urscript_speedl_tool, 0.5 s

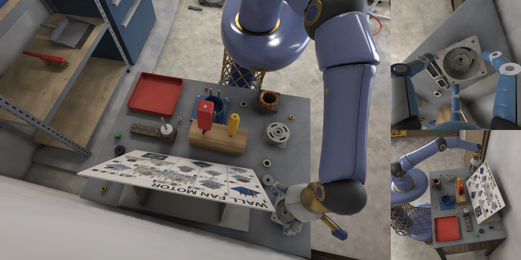R 242 636 53, 1 100 0, -99 1 -17, 95, tips 0 -56 147, 56 30 147, -41 23 146. Base. Camera 688, -4 90 43, 100 5 0

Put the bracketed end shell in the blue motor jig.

speedl(in_tool([0.000, -0.001, 0.000, 0.00, 0.00, 0.00]), a=5)
rq_move(111)
set_thumb([0.000, 0.000, 0.000])
set_index([0.000, 0.000, 0.000])
set_middle([0.000, 0.000, 0.000])
set_base([-0.107, 0.035, 0.013])
